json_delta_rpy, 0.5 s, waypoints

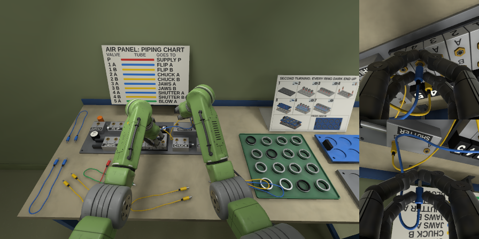R 708 -23 174, 56 18 -81, -31 95 0, 0, tips 19 -7 146, 18 5 146, -18 11 146, -18 -12 147. L 622 121 76, 21 -10 -97, 42 91 0, 0, tips 18 7 147, 18 -7 147, -18 -13 147, -18 13 147. Base. Head 0 46. Camera 116 0 744, 70 0 -72, 0 -100 0

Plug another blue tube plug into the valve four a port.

{"right": {"position": {"x": 0.1, "y": 0.0, "z": 0.0}, "thumb": {"thumb_x": 0.0, "thumb_y": 2.7, "thumb_z": -1.0}, "index": {"index_x": 0.0, "index_y": -4.3, "index_z": -2.1}, "middle": {"middle_x": 0.0, "middle_y": -5.1, "middle_z": -1.6}, "ring": {"ring_x": 0.0, "ring_y": 5.9, "ring_z": -2.0}}, "left": {"position": {"x": -1.6, "y": 2.3, "z": -9.8}, "rotation": {"roll": 0.0, "pitch": 0.3, "yaw": 0.0}, "thumb": {"thumb_x": 0.0, "thumb_y": -23.2, "thumb_z": -16.1}, "index": {"index_x": 0.0, "index_y": 34.4, "index_z": -25.5}, "middle": {"middle_x": 0.0, "middle_y": 38.8, "middle_z": -24.3}, "ring": {"ring_x": 0.0, "ring_y": -39.3, "ring_z": -24.3}}, "base": {"forward": 0.1, "left": 0.0, "turn_left": 0.0}}
